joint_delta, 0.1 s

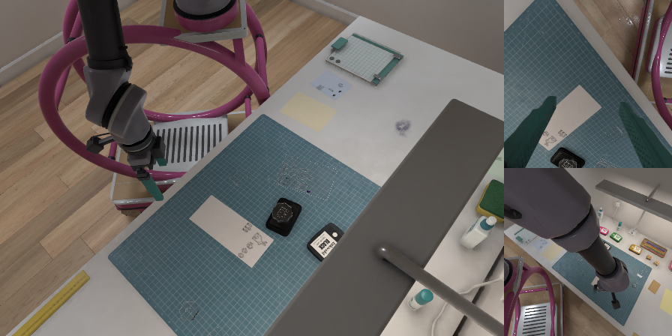R joints 102 39 -1 114 -7 32 -111, 108 -600 185, 0 0 -100, 0 100 0, 80. Camera 350 -1022 857, -4 54 -84, 100 -5 -8

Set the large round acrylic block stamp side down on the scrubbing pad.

R439523498503516469561500
